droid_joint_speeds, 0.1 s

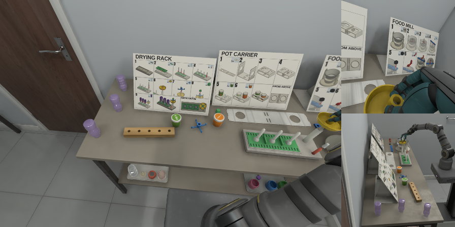R joints 62 34 6 73 32 41 -21, 449 -434 200, 29 24 -93, 67 -75 1, 14, tips 13 25 104, 18 51 105, 3 53 105. Torso joints 531. Base. Head 5 50. Camera 16 164 679, 64 6 -77, 9 -100 0

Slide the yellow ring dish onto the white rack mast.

[0.02, 0.02, 0.02, 0.05, 0.03, -0.06, -0.06, 1.00, 0.000, 0.000, 0.000, 0.000, 0.000, 0.000, 0.000, 0.000, 0.000, 0.000, 0.000, 0.000, 0.00, 0.00, 0.00]
